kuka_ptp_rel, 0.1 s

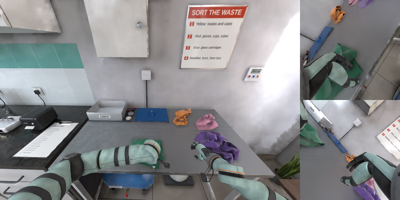R joints 10 56 -30 127 20 -57 69, 450 -235 77, 42 9 -90, 88 18 43, 26, tips 13 20 105, 18 59 105, 3 59 105. L joints 57 23 -68 100 67 -102 101, 413 -15 19, -21 5 -98, -95 20 22, 33, tips 12 -16 104, 18 -62 105, 4 -62 105. Torso joints 334. Base. Head 2 27. Camera 108 1 600, 87 2 -50, 3 -100 0

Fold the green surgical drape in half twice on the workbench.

R: GRIP(26.4)
L: PTP_REL {A1 -0.37, A2 0.53, A3 -0.27, A4 1.23, A5 -0.28, A6 0.26, A7 -0.76}
L: GRIP(33.9)
